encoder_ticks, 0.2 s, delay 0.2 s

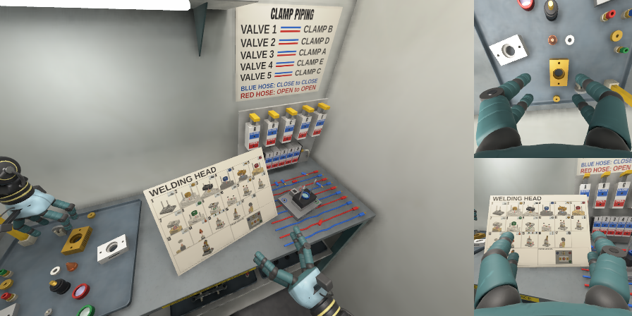R joints -37 37 -23 133 11 11 91, 356 -64 1012, 76 64 7, 64 -77 0, 112, tips 19 -66 131, 19 66 131, -19 66 131, -19 -66 131. L joints 80 104 -88 89 -87 83 98, 317 611 1001, -1 -1 -100, -38 92 -1, 65, tips 19 41 131, 19 -40 131, -19 -40 131, -19 40 131. Torso joints 767. Base. Camera 136 16 1479, 77 12 -62, 16 -99 0
1622,2470,1789,3558,2176,2170,3080,112,19,-66,131,19,66,131,-19,66,131,-19,-66,131,2958,3227,1044,3063,1058,2987,3163,65,19,41,131,19,-40,131,-19,-40,131,-19,40,131,767,0,0,2048

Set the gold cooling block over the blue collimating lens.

1621,2471,1790,3557,2177,2171,3081,112,19,-66,131,19,66,131,-19,66,131,-19,-66,131,2908,3166,973,2951,1086,2864,3120,65,19,41,131,19,-40,131,-19,-40,131,-19,40,131,767,0,0,2048
